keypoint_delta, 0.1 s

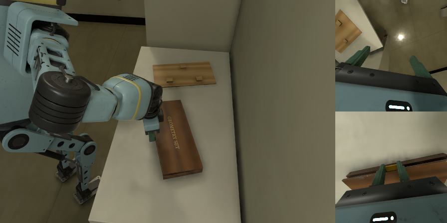R -57 754 547, 0 100 0, -20 0 98, 32. L -241 498 1106, 0 100 0, -72 0 69, 110. Base. Camera 803, 0 76 66, 100 0 0

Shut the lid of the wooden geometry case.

R499505500497500504499500496 L500500500 B500500500
